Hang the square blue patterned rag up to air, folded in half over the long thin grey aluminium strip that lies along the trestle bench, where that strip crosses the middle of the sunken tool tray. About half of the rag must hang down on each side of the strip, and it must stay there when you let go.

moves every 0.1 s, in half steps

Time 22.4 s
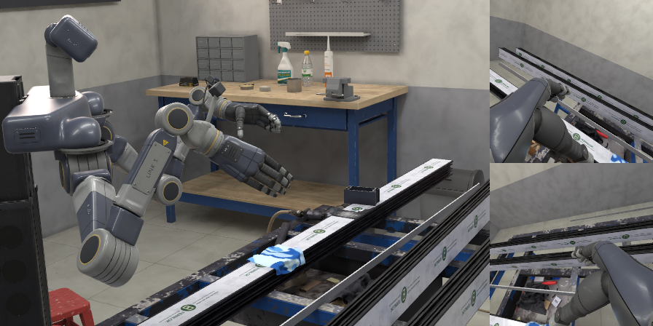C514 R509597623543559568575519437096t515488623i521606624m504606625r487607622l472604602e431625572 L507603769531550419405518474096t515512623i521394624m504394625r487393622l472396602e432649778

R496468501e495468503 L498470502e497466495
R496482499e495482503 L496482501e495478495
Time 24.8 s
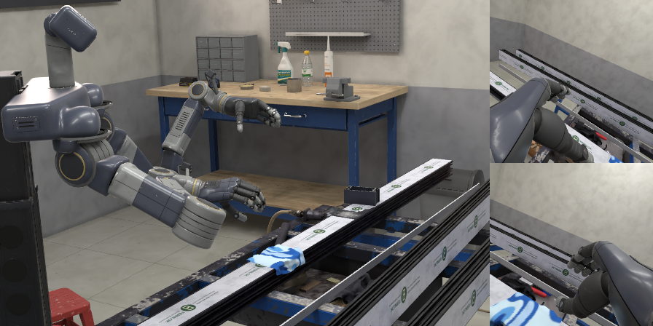C514 R500639683568573509572436472049t515514625i521579625m504579625r488580622l473582609e472621610 L507600770531550419405518474096t515512623i521394624m504394625r487393622l472396602e432644777

R486554573468496487500e492572584
R487554569470496487500e480570574
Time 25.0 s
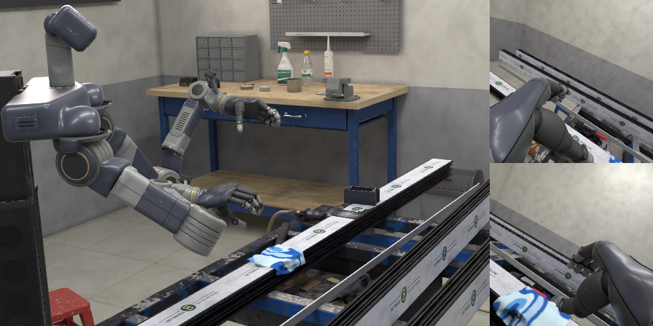C514 R499646690572570501569430481049t515514625i521579625m504579625r488580622l473582609e472629620 L507600770531550419405518474096t515512623i521394624m504394625r487393622l472396602e432644777

R486550563472494487500e481550564
R488536547480494489500e482536546
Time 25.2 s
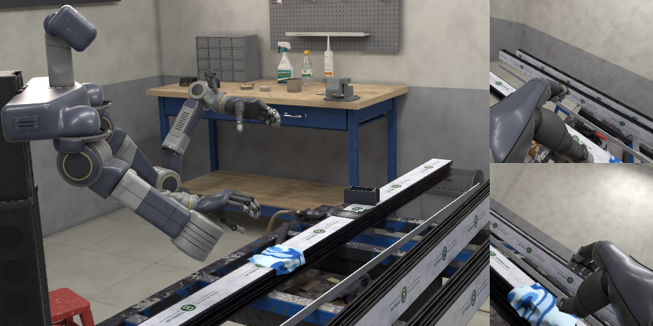C514 R497651697575566495565425490049t515514625i521579625m504579625r488580622l473582609e469635628 L507600770531550419405518474096t515512623i521394624m504394625r487393622l472396602e432644777

R493524531487496494500e482530525
R498512514494498497500e488516510
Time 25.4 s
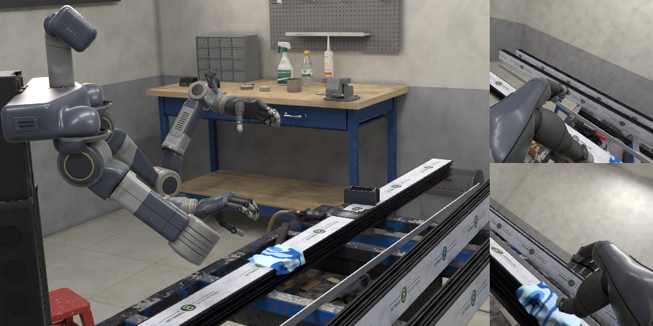C514 R497653700576564493564423494049t515514625i521579625m504579625r488580622l473582609e467639631 L507600770531550419405518474096t515512623i521394624m504394625r487393622l472396602e432644777

R498502502
R498498498500500500500
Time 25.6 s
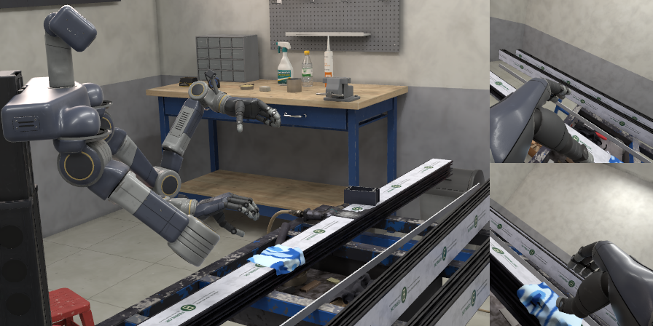C514 R497653700577564493564423494049t515514625i521579625m504579625r488580622l473582609e467639632 L507600770531550419405518474096t515512623i521394624m504394625r487393622l472396602e432644777

R498498498
R500502498
R504512499e487514492
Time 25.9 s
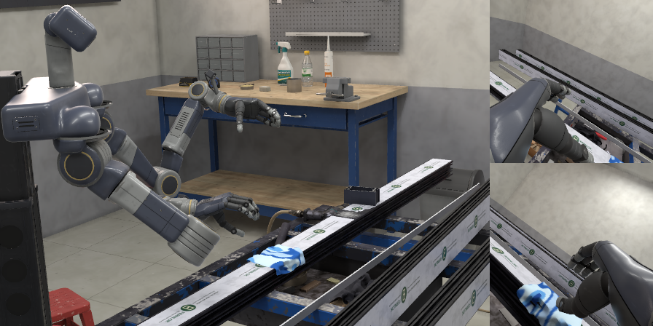C514 R497653700577564493564423494049t515514625i521579625m504579625r488580622l473582609e467639632 L507600770531550419405518474096t515512623i521394624m504394625r487393622l472396602e432644777

R508526499e472530485
R516544499e461540481
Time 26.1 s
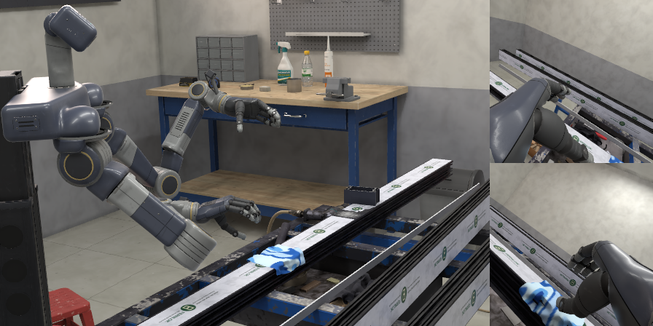C514 R498656700576564493564423494049t515514625i521579625m504579625r488580622l473582609e464642630 L507600770531550419405518474096t515512623i521394624m504394625r487393622l472396602e432644777

R522558500e452544482
R524562500e458538487
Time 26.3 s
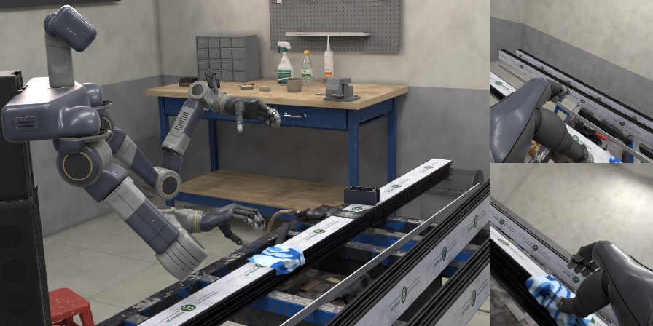C514 R501663700576564493564423494049t515514625i521579625m504579625r488580622l473582609e459647628 L507600770531550419405518474096t515512623i521394624m504394625r487393622l472396602e432644777

R522560500
R521546497
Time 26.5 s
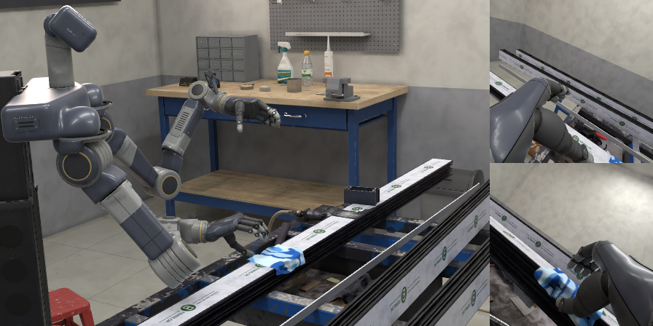C514 R504669700576564493564423494049t515514625i521579625m504579625r488580622l473582609e456650628 L507600770531550419405518474096t515512623i521394624m504394625r487393622l472396602e432644777

R521530493
R520516489
